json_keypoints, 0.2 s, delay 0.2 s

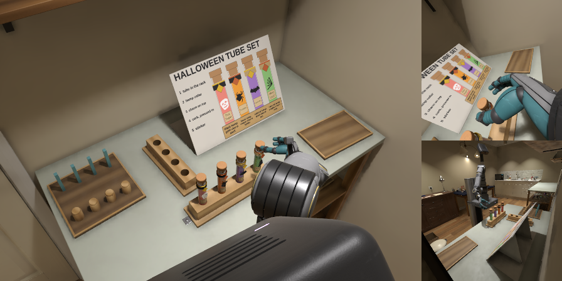R 382 -314 201, 88 27 -39, 15 -94 -31, 52, tips 13 9 105, 20 74 105, 5 74 105. Base. Camera -71 211 960, 55 -39 -74, -57 -82 0
{"arm": {"points": [276.5, -346.0, 248.1, 376.9, -280.3, 212.0, 387.3, -347.8, 189.8], "thumb": [12.8, 9.3, 104.5], "index": [20.3, 73.8, 105.4], "middle": [5.3, 73.5, 105.4]}, "base": [0.0, 0.0, 0.000]}

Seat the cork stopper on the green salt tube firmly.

{"arm": {"points": [334.2, -363.3, 292.7, 382.3, -287.5, 207.0, 409.2, -343.4, 195.9], "thumb": [12.8, 15.1, 104.6], "index": [20.1, 70.2, 105.3], "middle": [5.2, 69.7, 105.4]}, "base": [0.0, -0.1, 0.000]}
